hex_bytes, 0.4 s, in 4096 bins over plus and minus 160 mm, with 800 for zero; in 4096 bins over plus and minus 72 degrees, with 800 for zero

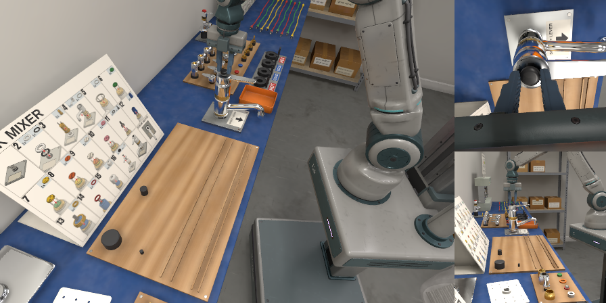R 29 444 753, 0 100 0, 95 0 -31, 23. Camera 641, 6 75 66, 100 -9 0

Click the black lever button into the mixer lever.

7FC804876800800800DE9
